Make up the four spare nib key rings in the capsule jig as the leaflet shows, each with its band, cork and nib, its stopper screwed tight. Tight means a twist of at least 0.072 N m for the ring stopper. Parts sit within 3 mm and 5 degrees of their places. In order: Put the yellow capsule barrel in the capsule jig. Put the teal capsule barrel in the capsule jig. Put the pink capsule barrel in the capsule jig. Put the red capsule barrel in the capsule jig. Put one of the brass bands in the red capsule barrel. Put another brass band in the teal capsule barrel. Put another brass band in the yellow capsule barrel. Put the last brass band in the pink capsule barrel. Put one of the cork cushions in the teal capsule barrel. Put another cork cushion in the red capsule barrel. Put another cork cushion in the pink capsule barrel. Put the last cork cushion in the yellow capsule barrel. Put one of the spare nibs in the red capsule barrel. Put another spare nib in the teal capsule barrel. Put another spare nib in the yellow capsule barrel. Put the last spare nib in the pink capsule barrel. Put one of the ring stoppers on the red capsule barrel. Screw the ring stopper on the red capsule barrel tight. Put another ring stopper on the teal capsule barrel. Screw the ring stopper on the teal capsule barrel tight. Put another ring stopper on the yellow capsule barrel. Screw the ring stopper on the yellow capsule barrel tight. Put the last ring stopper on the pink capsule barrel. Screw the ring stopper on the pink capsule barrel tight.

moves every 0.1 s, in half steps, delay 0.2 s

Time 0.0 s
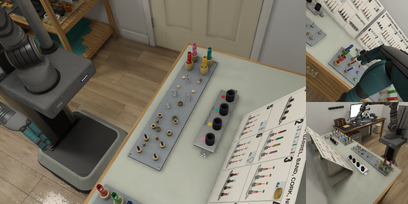C554 R409638331500600500584500446081t513490603i518589604m503590605e368598419

hold
B504502500
B513506500
B526513499
B539519499
B550525499
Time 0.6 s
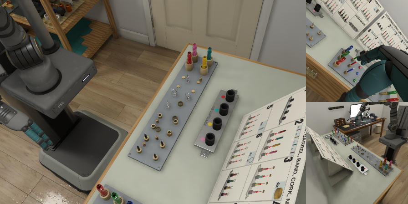C554 R412638330500600500584500446081t513490603i518589604m503590605e370598418

R504500500 B556528499
B559529498
B558528498
B553526499
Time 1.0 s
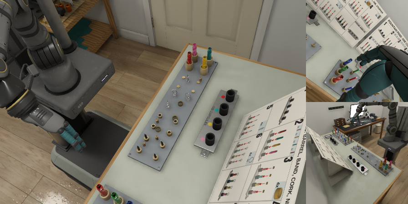C554 R434638328500600500584500445081t513490603i518589604m503590605e390598416

B544522499
B533516499
B520510500
hold
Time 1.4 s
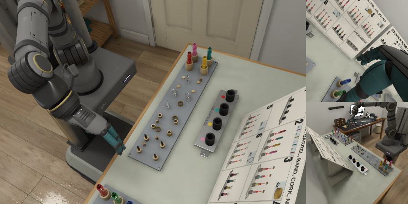C554 R456638325500600500584500445081t513490603i518589604m503590605e413598413

hold
hold
hold
hold
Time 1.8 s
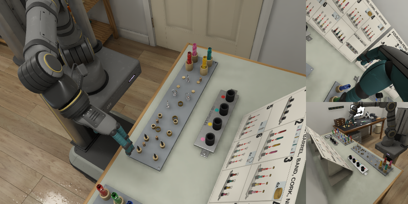C554 R459638324500600500584500445081t513490603i518589604m503590605e419598412

hold
hold
Ri501500500m501500500
Ri502500500m502500500
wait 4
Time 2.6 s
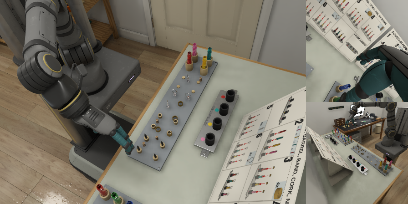C554 R459638324500600500584500445081t513490603i520589604m505590605e419598413

hold
R511502513t500504501i500492501m500495500
R521504530t500510501i500487501m500489500
R538506555t500511501i500486501m500488500
R553506574t500513500i500489500m500488500
R564508591t500511500i500489500m500488500
R571510601500498500500t500512500i500489500m500488500
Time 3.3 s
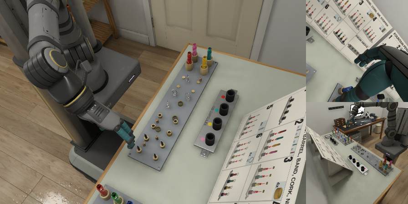C554 R462639329500600500584500445068t513498605i520577606m505580605e418597416

R573510606t500513500i500489500m500488500
R575510610t500511500i500495500m500489500
R574510613t500508500i500495500m500495500
R574512613503498501500t500503500m500496500
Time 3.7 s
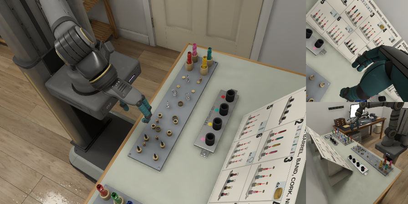C554 R474640345500600500584500446041t513511605i520564606m505566605e414596427

R573512611t500499500i500499500m500499500
R575512610500496500500t500504499i500496499m500496499
R575514610t500502500i500499500m500499500
R574516613500496500500t500504499i500497499m500498499
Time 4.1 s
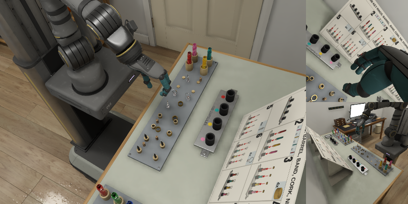C554 R487642365500600500584500446029t513518605i520560606m505560605e411596434

R573520615t500500501i500501500m500501500
R573524618t500499500
R575530614502498499500
R579534608
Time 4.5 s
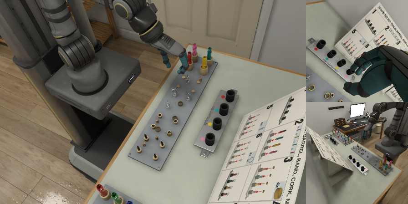C554 R500645385499600500585500448024t513521604i520557605m505558605e410597438

R577542600502496499500
R573550596
R559562582
R547568568
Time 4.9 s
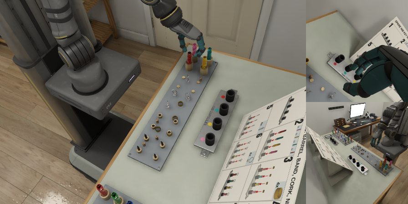C554 R513651404499600500586501448027t513519604i520559605m505559605e415596435

R529562544
R516550523
R505530506
hold
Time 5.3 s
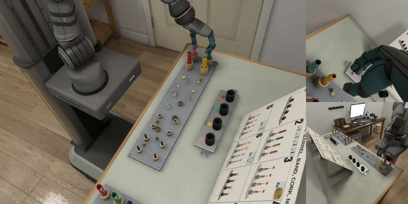C554 R522662417499600500586501449027t513519604i520559605m505559605e422597428

hold
hold
hold
hold
R500498496
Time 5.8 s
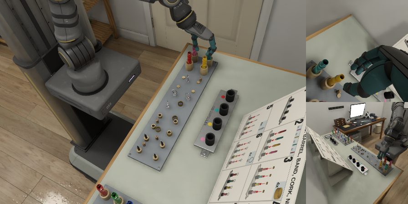C554 R523666418500600500586501449027t513519604i520559605m505559605e424597427

hold
R500498496
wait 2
R506512499
R510526502
R513542503
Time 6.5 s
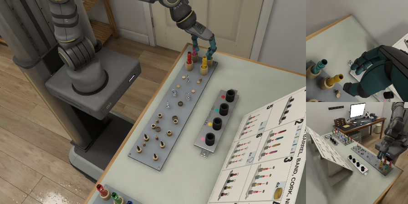C554 R523666418500600500586500449027t513519604i520559605m505559605e424597427

R511548504
R506550504
R501550502e521508476
R499546498
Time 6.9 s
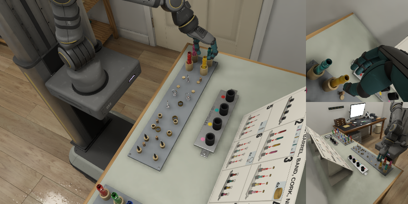C554 R525672418499600500586501449027t513519604i520559605m505559605e428598423

R500538496
R501524497
hold
hold
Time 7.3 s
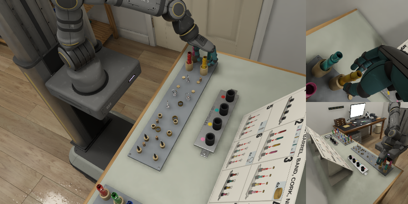C554 R525680418499600500586501449027t513519604i520559605m505559605e431599419

Rt500503500i500498500m500498500
Rt500505500i500496500m500496500
hold
Rt500504500i500496500m500496500
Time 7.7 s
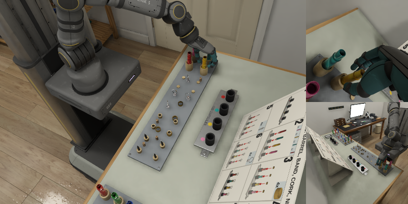C554 R525681418500600500586501449025t513520604i520558605m505558605e432599419

Rt500504500i500496500m500496500
Ri500496500m500496500
Rt500504500i500496500m500496500
Rt500504500i500495500m500496500
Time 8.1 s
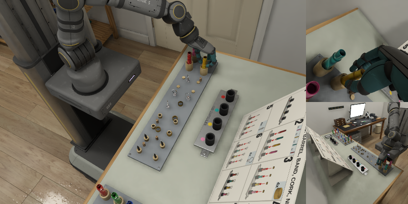C554 R525681418500600500586501449015t513526604i520553605m505553605e432599419

Rt500499500i500495500m500496500
Ri501500500m500496500
R499498498i500501500m500495500
R499490498m500495500
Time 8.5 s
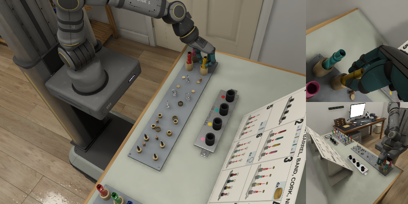C554 R525681418500600500586500449010t513526605i520549606m505549605e432599419

R499478498t500504499i499497499m500500499
R502462499t500509498i499495499m500499499
R502452499t500510498
R502444499m500497499
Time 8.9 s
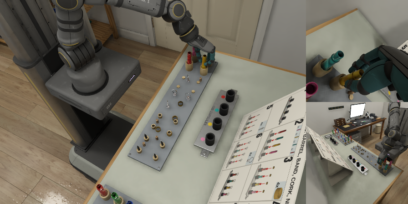C554 R525679418500600500586501449010t513525605i520549605m505547605e431599419

R499442494t501508498i499495499m500496498
R498444470t501509497i499494498m500495497
R500452442
R504464409
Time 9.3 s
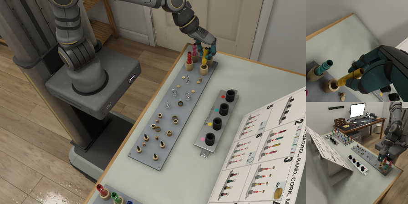C554 R525670418500600500586500449008t513528604i520549606m506547605e428598422

R507472389t501510497
R507482376
R504488370
R506494369m499496498
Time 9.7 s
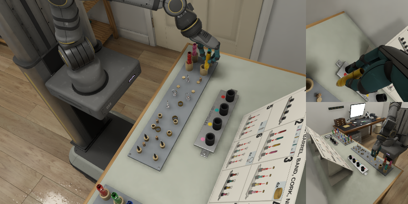C554 R526663403500600501586501449008t513527604i520548605m506547605e426597422

R507500371t502511497i499494498m499495498
R508506373t502513496
R507514376t502511497
R506522392t501510497m500496498
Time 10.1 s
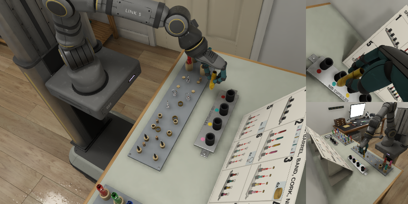C554 R527662381499600501586501449007t513528604i520548606m505547605e429599413

R505530412t501509497
R504532445t501510497
R501530470t501509497e504512473
R499520489m500497498
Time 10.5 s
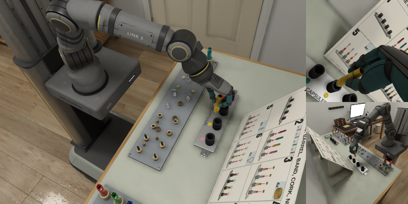C554 R528666363499600501586501449007t513528604i520548606m505546605e432604402

hold
hold
hold
hold
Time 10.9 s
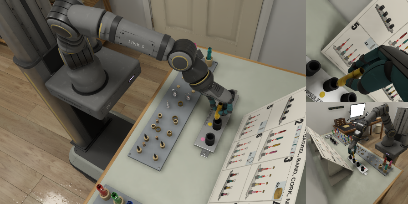C554 R528670360500600500586501449007t513528604i520548606m505547604e433605399

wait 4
R503506505
R506516508
R505528506
R502534499
R496538496
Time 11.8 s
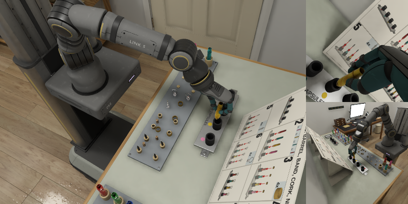C554 R529671361500600500586501449007t513528604i520548606m505547604e433606399

R493536495
R495530494
R495524494
Rt502510497i498493497
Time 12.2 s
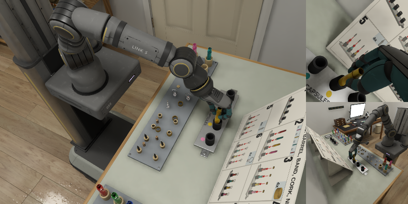C554 R528678361500600500586500449008t513528604i520548606m505547604e434606398

Rt502509497
Rm500496499
hold
hold
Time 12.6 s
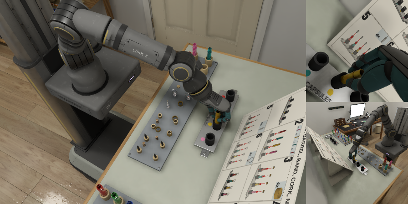C554 R528680360500600500586500449008t513528604i520548605m505547604e434607397

R500502500t502511497
Rt502513496i498492497m499495498
R500504500t502514496i498491497
R500506500
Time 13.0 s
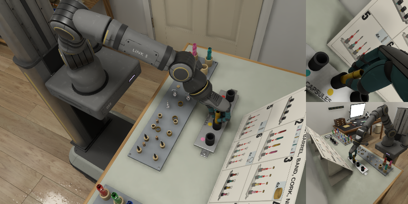C554 R528680360500600500586500449007t513528604i520548605m506547605e435607397

hold
Rt501513496
hold
hold
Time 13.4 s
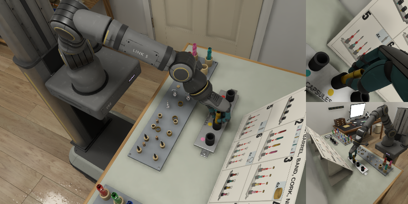C554 R528681360500600500586500449007t513528604i520549606m505547605e435607397

R500500500t501509497i499493497m500496498
Rt500503499i500498499m500499499
R500498500t500499500i500501500m500501500
Rt500499500i500501500m500502500
R500496500t500498500i499502500m500502500
R500494500t500498500i499502500m500502500
R500480500t500494500i500507500m500508500
R500464500t500493500i500508500m500511500
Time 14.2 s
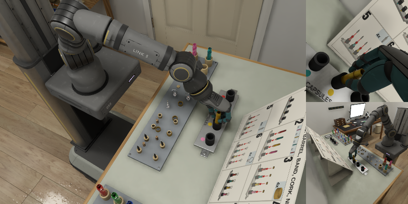C554 R528680360500600500586501449011t513526604i520551606m505549605e435607397

R499444503t500495500
R497430513i500503500m501504500
R497428539
R498434572500498500500
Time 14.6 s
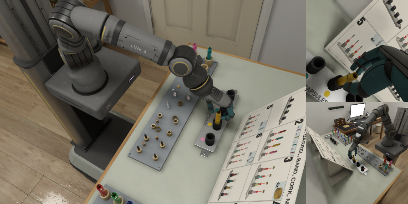C554 R528674361500600500586501449026t513520604i520559606m505559605e434606398

R501450605
R504464623
R504478632
R503484635
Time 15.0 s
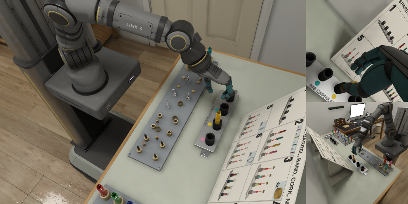C554 R528663374500600500587500450027t513520604i520559606m506559605e431602406

R502490633
R500496630
R502502629
R503506631
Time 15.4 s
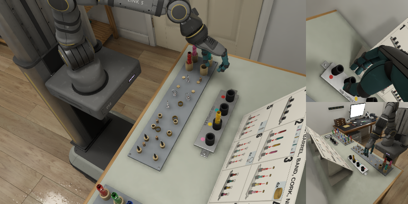C554 R529660397500600500587500450027t513520604i520559606m506559605e428598417

R503516626
R503524613
R503532581500498500500
R503532550
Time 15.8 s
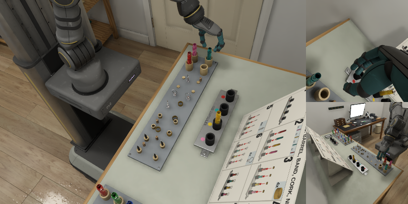C554 R529662420500600500587500450027t513520604i520559606m506559605e429598422

R502524521
hold
hold
hold
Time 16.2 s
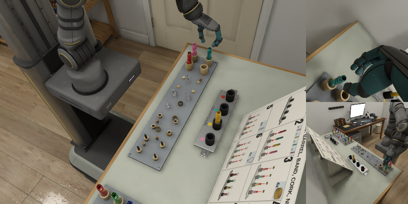C554 R530667429500600500587500451027t513520604i520559606m506559605e432599422

hold
hold
R501498497
R500498496
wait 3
R502514499
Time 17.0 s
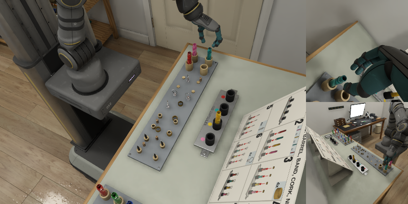C554 R530667429500600500587500451027t513520604i520559606m506559605e432599422

R504530498e517508485
R505548497
R504554494
R502550495
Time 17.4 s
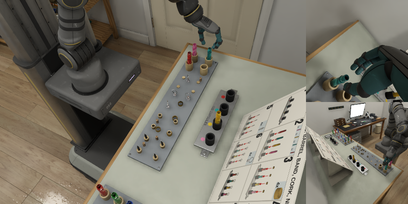C554 R530670429500600500587500451027t513520604i520559606m506559605e433599421

R500542496
R501526497
hold
hold
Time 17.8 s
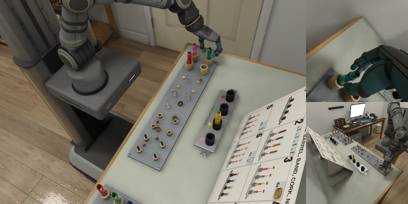C554 R531679428500600500587500451027t513520604i520559606m506559605e437601419

Rt500503500i500496500m500498500
Rt500505500i500494500m500496500
Ri500494500m500496500
Rt500504500i500494499m500496500
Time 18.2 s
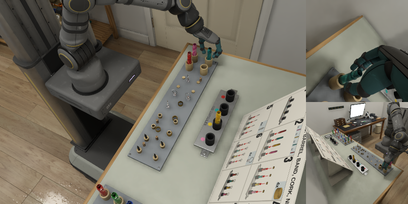C554 R531680428500600500587500451024t513521604i520557606m506558605e438601418

Rt500504500i500494499m500496500
Ri500494500m500496500
Rt500504500m500495500
Rt500499500i500501500m500495500
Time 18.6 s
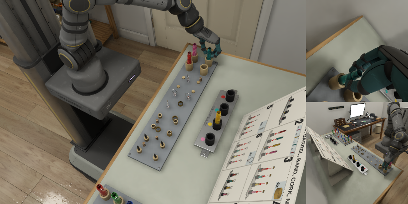C554 R531680428500600500587500451013t513526604i520550605m506553605e438601418

R499498498m500495500
R500490500m500495500
R500476500m500495500
R502458499m500495500
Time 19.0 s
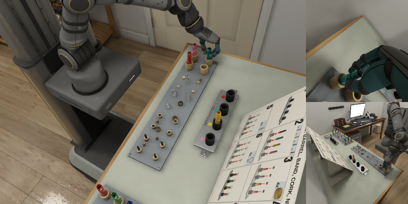C554 R531680428500600500587500451011t513525605i520550605m506547605e437601418

R501446497t500506499i500497499m500499499
R501440493t500503500i500498500m500498500
R501440484t500505500i500496500
R505444453t501504499i499498499m500498499
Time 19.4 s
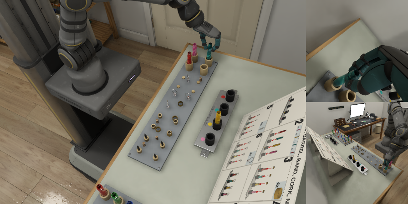C554 R531673428500600500587500451008t513526604i520550605m506543605e435600419

R513454419t501510497i499495498m499495498
R516468389t502514495i498493497m499494496
R516482376
R512490367i498491497m500496498
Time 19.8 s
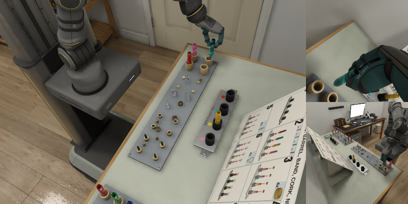C554 R532663420500600500587500451004t512529604i520550605m505540604e432599420

R508494364
R509504361e510518444
R512512362t503509497
R510526372t503511496m499498499
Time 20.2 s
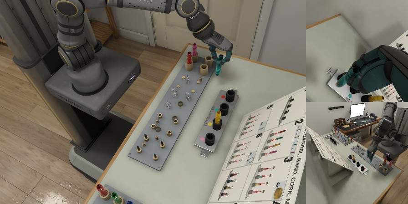C554 R534661397500600500587500451001t512530603i520550605m505537602e433600414

R507534389t502509498m499499500
R504538424t502507498i499492497m499500500
R504534458t502502499i499494498m500502501
R501522484t502503499
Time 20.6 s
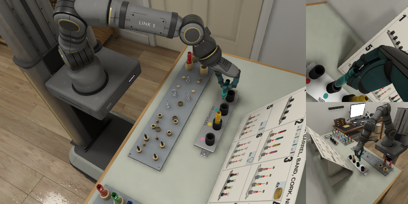C554 R536666376500600500587501451001t512530604i520550605m505537603e436605403

hold
Rt501505499
hold
hold
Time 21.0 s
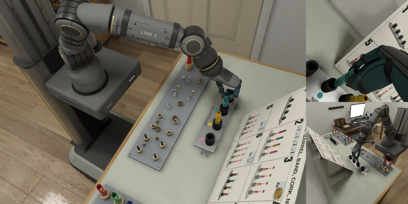C554 R536670372500600500587500451003t512528604i520549605m505538603e437607400

hold
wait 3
R499508503
R499518503
R499528503
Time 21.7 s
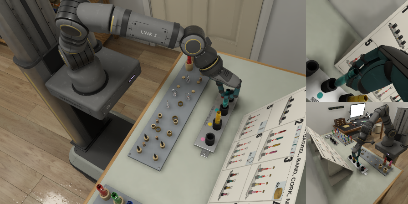C554 R536670372500600500587500451003t512528604i520549605m505539603e437607400

R498534501
R498536501
R498534501
R498530501
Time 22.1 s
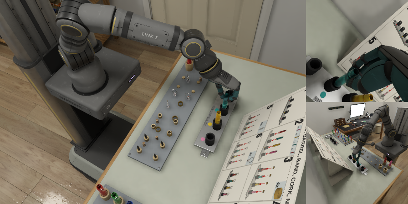C554 R536674373500600500587500451003t512528604i520549605m505539603e437607400

R498524501
R498514501
Rt503507498m500499499
Rt503508498i499494498
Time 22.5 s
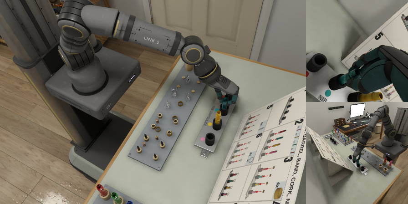C554 R535679373500600500587500451003t512529604i520549605m505539603e438607400

Rt504510497i499493498m500498499
Rt504511496i499492497
Rt503509498i499493498
Rt501503499i499498499m499500500
R501500502t500499500i499500500m500501500
Rt500498500i500501500m500502500
